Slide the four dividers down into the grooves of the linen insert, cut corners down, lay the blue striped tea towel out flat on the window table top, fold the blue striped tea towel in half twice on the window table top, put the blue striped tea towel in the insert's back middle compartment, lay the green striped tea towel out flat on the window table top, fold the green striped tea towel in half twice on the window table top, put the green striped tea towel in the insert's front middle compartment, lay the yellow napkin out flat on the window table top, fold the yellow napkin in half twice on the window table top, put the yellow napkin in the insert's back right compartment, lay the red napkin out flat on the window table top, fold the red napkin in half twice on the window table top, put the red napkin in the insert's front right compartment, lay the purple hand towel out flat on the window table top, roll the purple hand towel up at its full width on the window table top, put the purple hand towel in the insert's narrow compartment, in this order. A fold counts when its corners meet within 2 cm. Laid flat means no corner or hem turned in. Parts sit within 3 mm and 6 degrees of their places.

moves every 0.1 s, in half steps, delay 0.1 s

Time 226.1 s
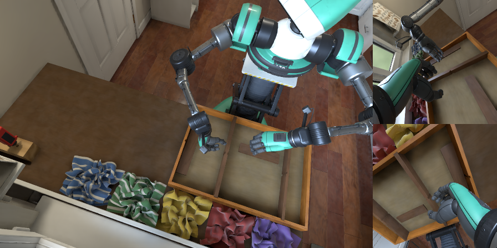C561 R558722347584554505447584493030t515524624i521569625m504570626r488570622l473572609e517689431 L595698337499600500598500480049t515485624i521421625m504421625r488420622l472418609e696668354

R465502490493482531500 L519498499500494500500
R467502491491482531500 L519496497502494501500
R472504490489480532500 L518494497500494500500
R474504489487482530500 L519496499500492500500e520490504
R477504487485482529500 L519496499500492500500
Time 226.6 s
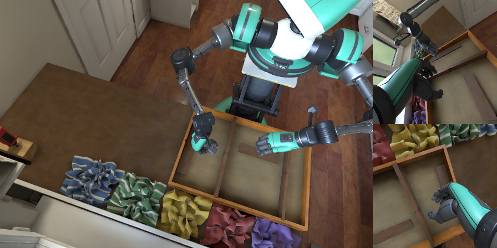C561 R548724344564576513428565476030t515524624i521569625m504570626r488570622l473572609e517684428 L600698337499600500599501485049t515485624i521421625m504421625r488420622l472418609e701668356

R478506490485482529500 L519498497500494500500
R479506488485482529500 L519496497500494500500
R479506488485482529500 L519496497500494500500
R480506488485482529500 L519496499500494500500
R480508488485482529500e493490510 L521496500501494498500
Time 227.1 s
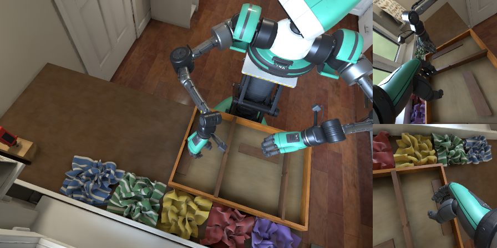C561 R541726341540591511420541457030t515524624i521569625m504570626r488570622l473572609e516683428 L605697336499600500600501491049t515485624i521421625m504421625r488420622l472418609e707667357

R480510490484482529500 L521496500501494498500
R480510490484482529500 L521496500500494500500
R481510493485482529500 L519498499500494500500
R480508490485482529500 L519498499500494500500
R478508490485482529500 L519498497500494500500
